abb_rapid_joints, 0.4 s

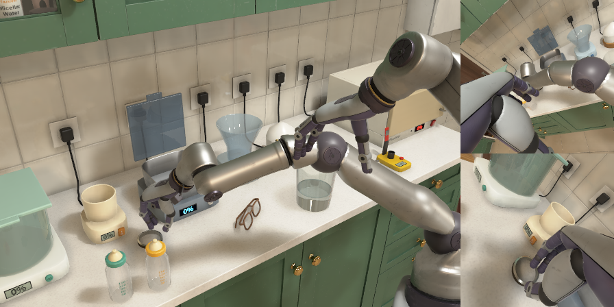R joints -16 55 61 -51 43 52, 747 -143 66, 3 0 -100, 98 -18 3, 23, tips 17 30 136, 24 70 138, 6 70 137, -11 30 88. L joints -68 11 82 -33 78 43, 320 -30 387, 0 0 -100, -92 39 0, 106, tips 17 12 136, 28 -115 137, 6 -116 138, -18 -116 134. Camera 354 758 832, 18 -85 -50, -98 -21 -1
T_ROB_R: MoveAbsJ [-16.0,54.6,60.6,-51.1,42.5,51.7], vmax, fine, tool0;
T_ROB_R: g_MoveTo 23.1;
T_ROB_R: Set_thumb [16.9,30.2,136.4];
T_ROB_R: Set_index [24.1,69.8,138.0];
T_ROB_R: Set_middle [5.5,69.7,137.4];
T_ROB_R: Set_ring [-10.9,30.3,87.9];
T_ROB_L: MoveAbsJ [-67.8,11.2,82.2,-33.1,78.0,43.4], vmax, fine, tool0;
T_ROB_L: g_MoveTo 105.6;
T_ROB_L: Set_thumb [16.5,12.1,135.8];
T_ROB_L: Set_index [28.4,-114.9,137.3];
T_ROB_L: Set_middle [5.5,-115.6,137.8];
T_ROB_L: Set_ring [-17.6,-116.1,133.8];

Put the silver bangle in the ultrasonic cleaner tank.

T_ROB_R: MoveAbsJ [-15.4,54.5,63.9,-53.9,40.1,55.1], vmax, fine, tool0;
T_ROB_R: g_MoveTo 15.6;
T_ROB_R: Set_thumb [17.0,32.8,137.0];
T_ROB_R: Set_index [24.5,70.3,137.7];
T_ROB_R: Set_middle [5.5,70.1,137.6];
T_ROB_R: Set_ring [-10.9,30.9,88.6];
